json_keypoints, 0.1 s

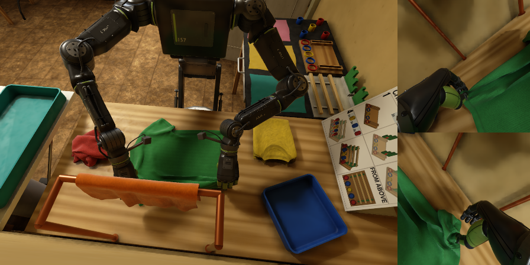R 654 -151 67, 4 2 -100, 91 41 4, 36, tips 15 21 124, 21 72 125, 4 72 125, -13 73 121, -28 75 109. L 595 156 51, 14 0 -99, -99 0 -14, 0, tips 15 -44 122, 19 -58 125, 4 -54 123, -13 -52 122, -27 -54 109. Base. Camera 837 92 812, -51 -5 -86, -10 100 0
{"right": {"points": [649.8, -153.1, 186.5, 628.7, -162.2, 65.4, 680.0, -139.5, 67.8], "thumb": [15.1, 21.2, 124.2], "index": [20.8, 72.4, 125.3], "middle": [3.8, 72.4, 125.0], "ring": [-12.6, 73.0, 121.3], "little": [-27.6, 74.6, 109.1]}, "left": {"points": [577.7, 155.9, 170.2, 585.0, 155.9, 50.0, 604.8, 155.9, 52.9], "thumb": [15.0, -44.0, 121.8], "index": [18.8, -58.1, 125.4], "middle": [3.7, -54.1, 123.2], "ring": [-12.7, -51.9, 121.6], "little": [-27.2, -53.8, 109.3]}, "base": [0.0, 0.0, 0.000]}

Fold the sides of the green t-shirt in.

{"right": {"points": [662.3, -148.5, 196.4, 640.6, -159.1, 75.6, 691.2, -134.8, 77.4], "thumb": [15.2, 20.5, 124.4], "index": [20.8, 72.3, 125.4], "middle": [4.1, 73.0, 125.0], "ring": [-12.6, 72.5, 121.6], "little": [-27.8, 74.5, 108.7]}, "left": {"points": [578.1, 156.1, 169.9, 585.3, 156.0, 49.7, 605.1, 156.0, 52.6], "thumb": [18.7, -66.4, 110.4], "index": [19.8, -40.6, 118.4], "middle": [4.1, -50.1, 121.2], "ring": [-12.7, -52.3, 121.6], "little": [-27.5, -54.1, 109.3]}, "base": [-0.1, 0.0, 0.000]}
